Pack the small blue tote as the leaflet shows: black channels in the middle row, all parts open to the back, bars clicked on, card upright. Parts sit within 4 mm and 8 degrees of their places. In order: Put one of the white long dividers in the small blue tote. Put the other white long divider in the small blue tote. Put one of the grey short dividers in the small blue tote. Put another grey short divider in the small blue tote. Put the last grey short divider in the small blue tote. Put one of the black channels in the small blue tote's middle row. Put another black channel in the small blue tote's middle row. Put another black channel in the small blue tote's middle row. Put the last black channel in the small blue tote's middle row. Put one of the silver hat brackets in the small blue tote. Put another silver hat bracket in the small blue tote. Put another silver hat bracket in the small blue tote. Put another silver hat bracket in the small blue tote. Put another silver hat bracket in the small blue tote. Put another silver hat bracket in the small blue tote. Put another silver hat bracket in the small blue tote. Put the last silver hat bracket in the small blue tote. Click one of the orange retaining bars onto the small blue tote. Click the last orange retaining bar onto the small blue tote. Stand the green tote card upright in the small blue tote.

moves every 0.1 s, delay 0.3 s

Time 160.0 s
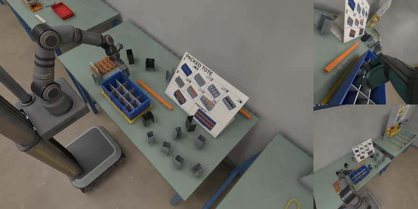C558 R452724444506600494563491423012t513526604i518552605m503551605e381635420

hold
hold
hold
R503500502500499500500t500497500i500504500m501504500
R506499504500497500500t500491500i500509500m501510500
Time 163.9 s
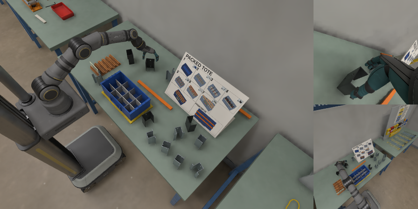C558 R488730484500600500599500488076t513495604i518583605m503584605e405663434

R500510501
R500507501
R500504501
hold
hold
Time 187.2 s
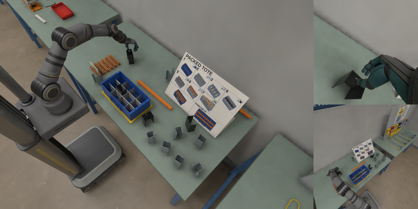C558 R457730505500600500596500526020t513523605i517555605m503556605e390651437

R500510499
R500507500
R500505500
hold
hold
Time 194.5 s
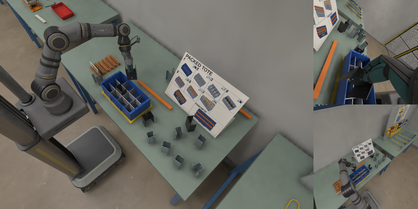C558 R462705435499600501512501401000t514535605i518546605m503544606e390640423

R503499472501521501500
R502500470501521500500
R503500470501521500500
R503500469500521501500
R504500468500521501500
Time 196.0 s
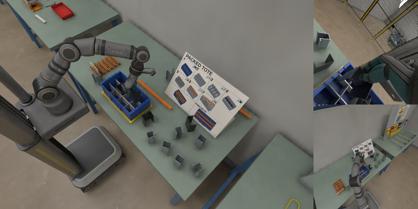C558 R466706399499600505430503429000t514535605i518546605m503544606e405648415

hold
Rt500521491i498488495
hold
hold
hold
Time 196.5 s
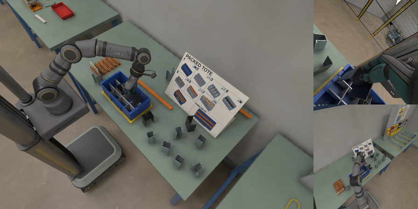C558 R466706397499600505427503432000t514535605i518546605m503544606e406648414

hold
R499499501
hold
hold
hold
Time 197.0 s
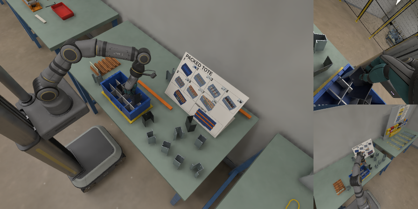C558 R466706397499600505427503432000t513535605i516546605m503544606e406648414

hold
R500500499
R499501499500498500500t499520491
R498501500501497499500
R498502501501495498500
R499502501501494498500
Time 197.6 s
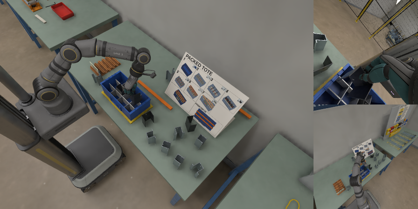C558 R466706398499600505427503432000t513535605i516546605m503544605e406648414

R499503501500493498500
R499503501500492498500
R498503501501492497500
R498504501501493498500
R499506501501494498500
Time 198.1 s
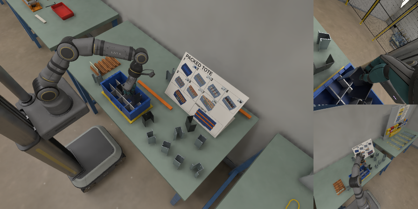C558 R466707398501600506433505426000t513535605i516546605m503544606e403646414

R500509500500496499500
R501512499
R501514499
R502515500
R501514500
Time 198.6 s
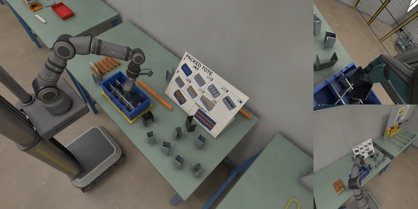C558 R465710398503600507441507420000t513535605i516546605m503544606e400643415

R500512500
R499508500e502500497
R500504500
hold
R500500500
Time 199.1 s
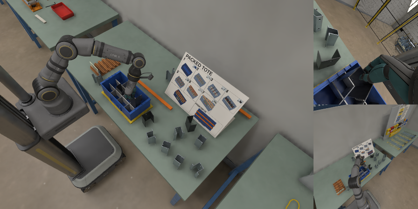C558 R465717398503600507441507420000t513535605i516546605m503544606e402645415

hold
hold
hold
R500500499t498520491
R501502499
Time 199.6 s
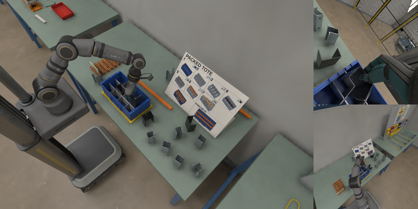C558 R465718398503600507441507420000t513535605i516546605m503544606e402645415

R502504499501501499500
R503504499
R503504499
R502504499500501500500
R501504500
R501504500
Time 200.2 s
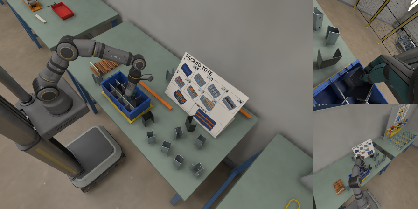C558 R466719398504600508440508420000t512535605i516546605m503544606e403645415

R501504500
R501505500
R500505501
R500505501
R500505500
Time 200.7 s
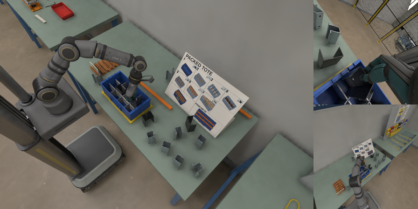C558 R466721398504600508439508421000t512535605i516546605m503544606e404647415

R500505500
R500505500
R500504500
R500505500
R500505500
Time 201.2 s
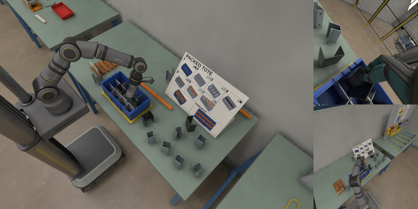C558 R467724398504600508439508421000t512535605i516546605m503544606e405647415

R500505500
R500505499
R500504499
hold
hold
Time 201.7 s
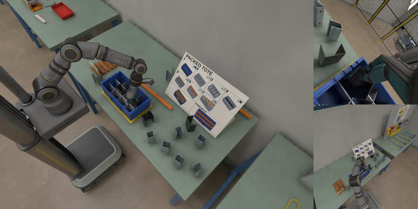C558 R467726398504600507439508421000t512535605i516546605m503544606e405648416

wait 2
R500501500
R500503500
R499505501
R499505501
R499505501
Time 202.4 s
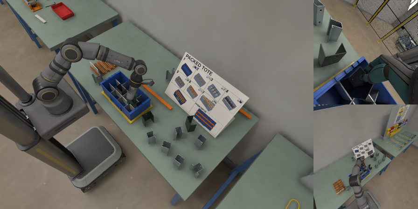C558 R467728397504600508439508421000t512535605i516546605m503544606e406649416

R500505501
R500505500
R500505500
R499504499500500499500
R499504500
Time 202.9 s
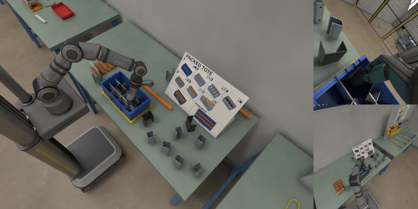C558 R466730398504600508439508421000t512535605i516546605m503544606e406649416

R499503500
R499504500
R500504500
R500504501
R500504501
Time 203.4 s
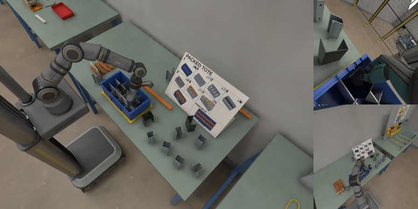C558 R466732398504600507439509421000t512535605i516546605m503544606e406650416

R500504500
R500505499
R500505499
hold
R500499500
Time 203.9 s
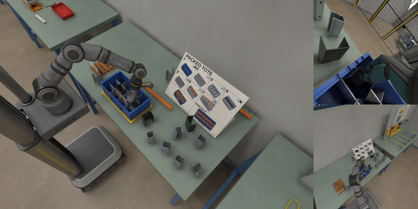C558 R466735398505600507439509421000t512535605i516546605m503544606e407651417

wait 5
R500500500t498514495i501490496m500496498
Rt499504499i501497499m500499499
Rt500499500i500501500m500501500
Ri499502500m500502500
Rt500499499i499502500m500502500
Rt500498500i499502500m500503500
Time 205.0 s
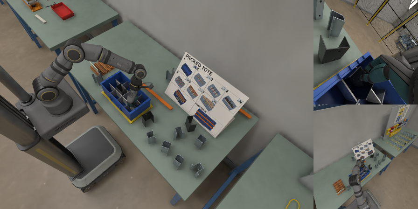C558 R466735398505600507439509421000t512534605i517546605m503545605e407651417

Rt500492499i500506500m500506500
Ri501505500m500505500
Rt500496499i502503500
Rt500499500i502499500
hold
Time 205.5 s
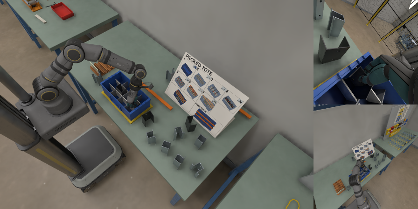C558 R466735398505600508439509421006t512531605i515550605m503549605e407651417

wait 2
R500498501
R500496501
R500493501
R500490501
R501488501
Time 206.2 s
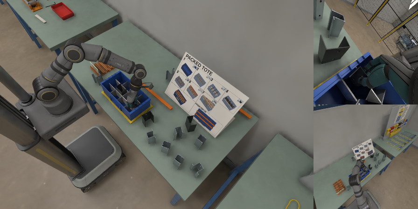C558 R466735398505600508439509421012t513527605i518551605m503552605e407651417

R501487501
R501487501
R500488501
R500492500
hold
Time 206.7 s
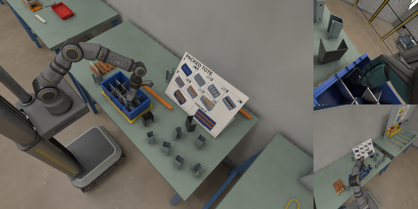C558 R466731398505600508440509421012t513527605i518551605m503552605e406649417

hold
hold
R500497500t500497500i500503500m500502500
R500493500t500496500i500504500m500504500
R501487499
R501483498500499501500
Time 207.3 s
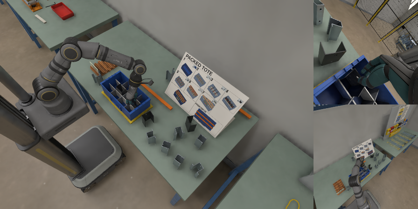C558 R466728399505600508440509421012t513527605i518551605m503552605e405648416

R503482497500497501500
R504484496499494501500
R506490495499490500500
R508495494499485500500
R509499494499483500500
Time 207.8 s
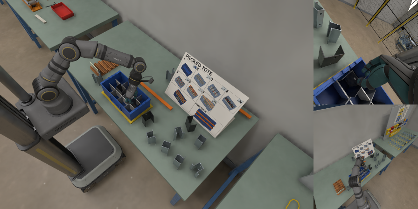C558 R466724398504600508440509420020t512523605i518555605m503556606e404647415

R509500493499482500500
R509500493498482500500
R510500493498482500500
R510500493498482500500
R509500492499481500500
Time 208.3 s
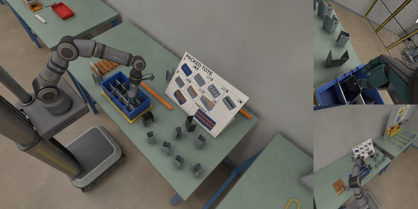C558 R469720395502600507458507409020t512523605i518555605m503556606e403645415

R509499492499481499500
R508499491499482499500
R509499492499482499500
R509500491498482500500
R511500492498482500500
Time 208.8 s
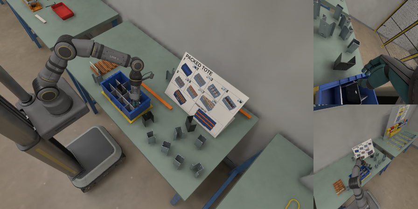C558 R473720392500600505486505401020t512523605i518555605m503556606e401644414

R511500492498482500500
R510500492499482500500
R509500492499482500500
R509500492499482500500
R510500491499482499500
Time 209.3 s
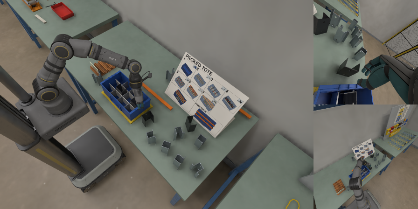C558 R478720388499600503513503401020t512523605i518555605m503556606e399642412

R510501492499482499500
R510503493499484499500
R508508495499488500500
R505514497499492500500
R502518499
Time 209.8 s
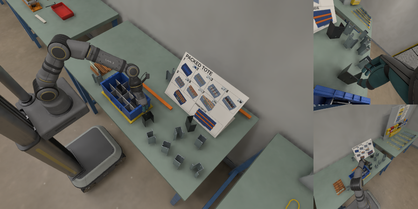C558 R482721384499600501540501408020t512523605i518555605m503556606e398640410

R501519500
R500515500
R500510500
hold
hold
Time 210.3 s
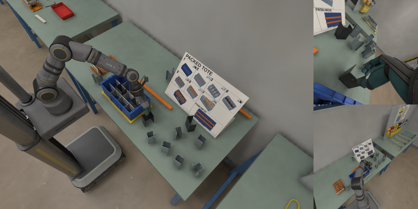C558 R484726383499600499551500414020t512523605i518555605m503556606e400641409

hold
R500501500
R500503500
R499506499
R499509499
R500511499
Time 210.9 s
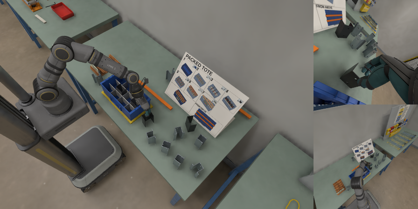C558 R484729383499600500551500414020t512523605i518555605m503556606e401642410

R501512500
R501512501
R501511501
R501508500
R501505500
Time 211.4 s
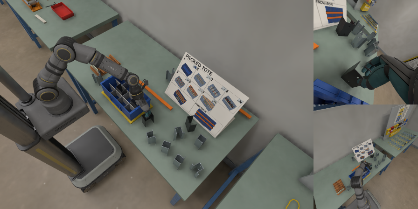C558 R484733383499600500551500414020t512523605i518555605m503556606e402644411

hold
R500501500
hold
hold
Rt500506500i500496500m500494500
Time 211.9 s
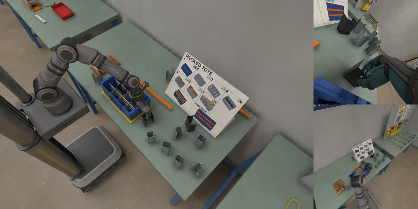C558 R484737383499600500551500414020t512523605i518555605m503556606e404645412

hold
Rt500506500i500496500m500494500
Rt500505500i500496500m500494500
Rt500505500i500496500m500494500
Rt500505500i500496500m500494500
Rt500505500i500495500m500495499
Rt500500499i500495500m500498499
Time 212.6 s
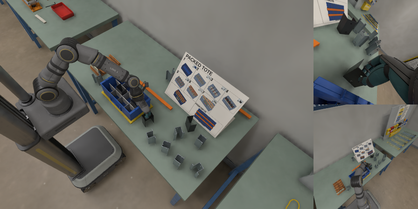C558 R484737383499600500551500414008t513529605i518551605m503549606e404645412

Rt500500499i500495500
Rt501506498i500499499m501497499
Rt501513496i500496498m501495498
Rt502519493i499493496m501494497
Rt502519493i499491496m500493496
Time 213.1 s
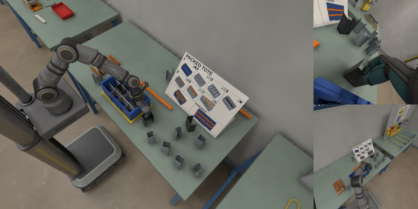C558 R484737383499600500551500414001t512531605i518545606m503545606e404645412

Rt501517493
R500498500
R500495500i499490496
R500490500
R500484499
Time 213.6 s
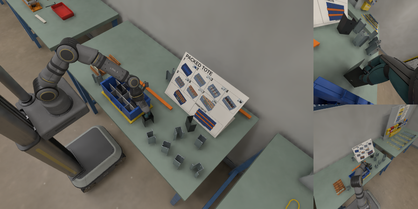C558 R484737383499600500551500414000t513534604i518545605m503544606e404645412

R500478500
R500471501
R500466502
R501462501
R501459500
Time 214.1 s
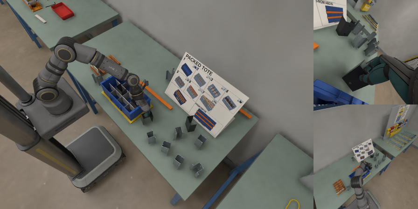C558 R484732382499600500551500414000t513535604i517546605m503544606e402643411

R501455500
R499458501500498500500
R497465503500495500500
R494476505500491500500
R492487508500486500500t500515494i500488495
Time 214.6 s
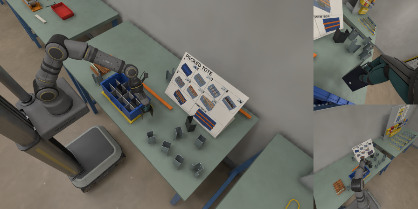C558 R484718383499600500551500414000t513535604i517546605m503544606e396638408

R490495510500483500500
R489499511500481500500
R488500511500480500500
R488500511500480500500
R488499510500480500500
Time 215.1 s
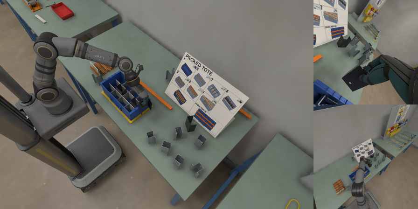C558 R481706385500600500563500422000t513535604i517545605m503544606e388633404

R488499510500481500500
R489499510500481500500
R489499511500481500500
R490499511500481500500
R489499511500480500500
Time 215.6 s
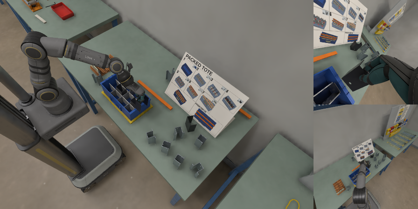C558 R476706390500600499583500445000t513534604i517545605m503544606e380629400

R489499511500480500500
R489499511500480500500
R489499511500481500500
R489500511500481501500
R489499511500481501500
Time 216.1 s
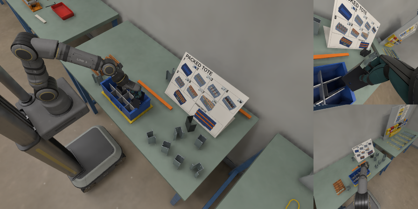C558 R471706395501600499596499472000t513534604i517545605m503544606e373628397

R490499510500480500500
R490499511501480500500
R490500511500480500500
R490500511500480500500
R489500511500480500500
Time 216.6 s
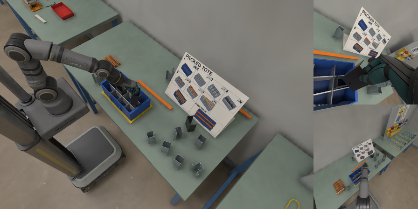C558 R466706400500600499600500501000t512534604i517545605m503544606e368627395

R489500511500480500500
R490500511500480500500
R490499511500480500500
R489499511500480500500
R489499511500482500500
